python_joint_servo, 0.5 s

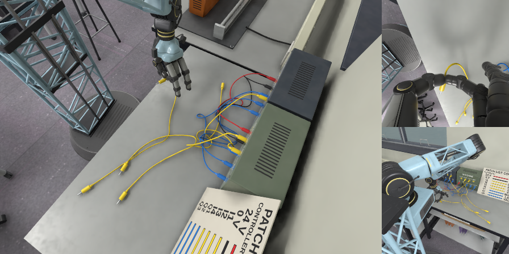R joints 35 84 47 122 -113 63 116, 525 29 63, 4 -21 -98, 93 -36 12, 0, tips 0 -11 159, 30 93 177, 0 8 162, -30 93 177. Torso joints 852. Camera 811 -469 712, -15 44 -89, 93 37 3
arm.servo_j([0.607, 1.458, 0.812, 2.137, -1.968, 1.099, 2.019])
arm.gripper.move(0.000)
arm.move_thumb(0.000, -0.011, 0.159)
arm.move_index(0.030, 0.093, 0.177)
arm.move_middle(0.000, 0.008, 0.162)
arm.move_ring(-0.030, 0.093, 0.177)
torso.move(0.852)

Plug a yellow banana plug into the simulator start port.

arm.servo_j([0.557, 1.324, 0.821, 2.075, -1.877, 0.978, 1.390])
arm.move_thumb(0.000, 0.004, 0.148)
arm.move_index(0.030, 0.094, 0.176)
arm.move_middle(0.000, -0.017, 0.144)
arm.move_ring(-0.030, 0.094, 0.177)
